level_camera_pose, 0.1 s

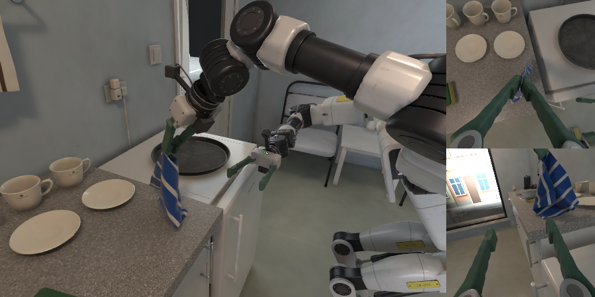R 89 440 678, -56 5 -83, -83 0 56, 100. L -115 279 554, -48 81 34, 69 10 72, 1. Camera 1412, 2 45 89, 100 -4 0
R522610419444505417417500556100 L471570389452581534569510572001

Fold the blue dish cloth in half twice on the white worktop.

L471570389452581534568510572000
